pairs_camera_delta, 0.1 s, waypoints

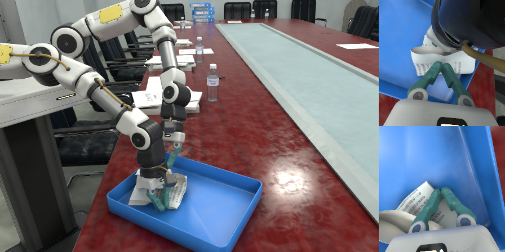R -71 206 756, 18 95 25, -66 31 -69, 0. L -65 104 803, -15 99 -6, -95 -13 28, 0. Camera 535, -2 -90 -44

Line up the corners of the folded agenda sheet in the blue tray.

R: position x=-1 y=+2 z=+1 rotation rx=+0.3 ry=-0.2 rz=+0.0 grip=+1 | L: position x=-5 y=+6 z=-5 rotation rx=-1.7 ry=-2.2 rz=-0.2
